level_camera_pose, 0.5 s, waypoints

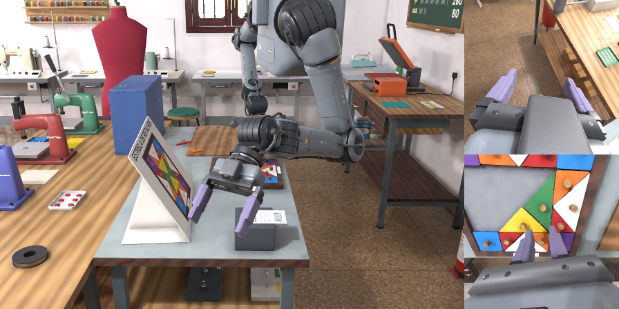R 94 583 1585, 1 100 2, -18 -2 98, 30. L -29 393 709, -40 64 -66, -86 0 51, 94. Base. Camera 1489, 0 34 94, 100 0 0
R523646646501600502482498598030 L493598427460564434414500551094 B500500500

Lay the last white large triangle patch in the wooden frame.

R527645681505600505542493590030
